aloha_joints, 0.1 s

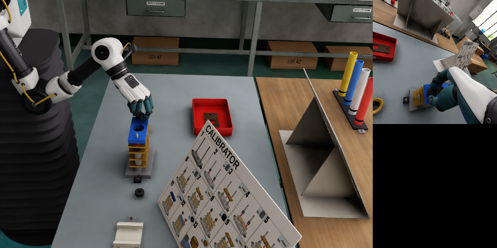R joints 14 2 115 -19 -98 30, 454 -299 969, 0 1 -100, 79 -61 0, 19, tips 14 29 124, 24 64 125, 6 63 125, -10 43 56, -22 42 50. Torso joints 400. Base. Camera 498 -1347 1683, 8 81 -58, 100 -8 3
[0.253, 0.039, 2.015, -0.335, -1.711, 0.516, 0.20, 0.014, 0.029, 0.124, 0.024, 0.064, 0.125, 0.006, 0.063, 0.125, -0.010, 0.043, 0.056, -0.022, 0.042, 0.050, 0.400, 0.000, 0.000, 0.000]

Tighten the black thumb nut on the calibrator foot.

[0.287, -0.017, 1.953, -0.482, -1.735, 0.627, 0.04, 0.017, 0.057, 0.113, 0.022, 0.053, 0.121, 0.006, 0.050, 0.119, -0.011, 0.044, 0.055, -0.021, 0.042, 0.050, 0.400, 0.000, 0.000, 0.000]
